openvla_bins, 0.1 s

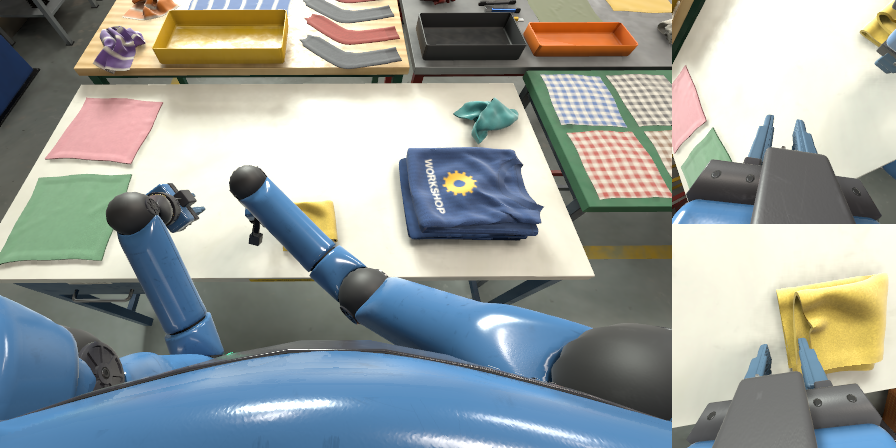R -155 -1 823, 10 36 93, 99 -11 -6, 41. L -348 -47 743, -1 -13 99, 58 81 11, 29. Base. Head 0 62. Camera 1562, 0 -47 -88

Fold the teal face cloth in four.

125 127 127 131 122 130 110 128 128 128 128 128 128 79 128 128 128 128 128
